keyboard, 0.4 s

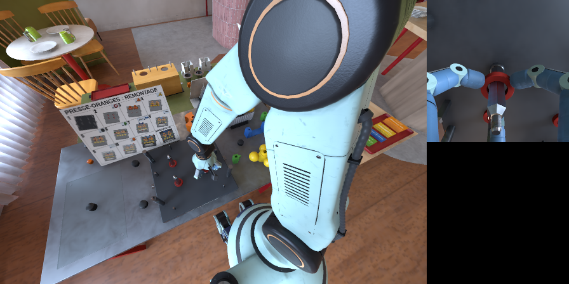R -36 617 245, 0 100 0, -100 0 4, 33, tips 0 -25 132, 21 12 132, -21 12 132. Base. Camera 1489, 0 85 53, 100 0 0

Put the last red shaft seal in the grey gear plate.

> f11 x15 thumb 0 0 -1 index 0 0 1 middle 0 1 1
